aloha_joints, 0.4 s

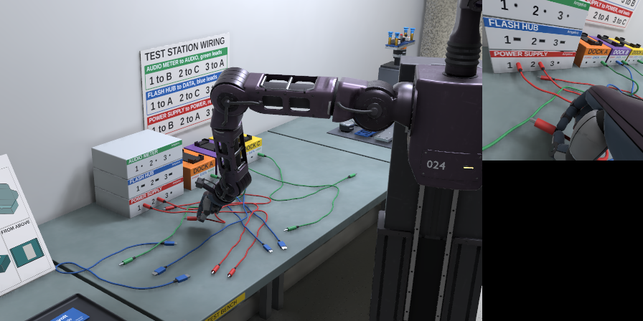R joints 3 96 -111 99 18 -39 -114, -79 -608 883, 16 -43 -89, -94 -34 -1, 0, tips 15 27 91, 16 41 92, 6 38 53, -8 35 47, -18 35 42. Torso joints 771. Base. Camera 1336 -141 1642, -90 -22 -37, -24 97 1
[0.056, 1.676, -1.930, 1.721, 0.307, -0.672, -1.995, 0.00, 0.015, 0.027, 0.091, 0.016, 0.041, 0.092, 0.006, 0.038, 0.053, -0.008, 0.035, 0.047, -0.018, 0.035, 0.042, 0.771, 0.000, 0.000, 0.000]

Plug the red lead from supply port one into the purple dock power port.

[0.047, 1.575, -1.927, 1.627, 0.331, -0.671, -1.982, 0.01, 0.016, 0.040, 0.085, 0.019, 0.030, 0.084, 0.006, 0.038, 0.053, -0.009, 0.034, 0.048, -0.018, 0.035, 0.042, 0.771, 0.000, 0.000, 0.000]
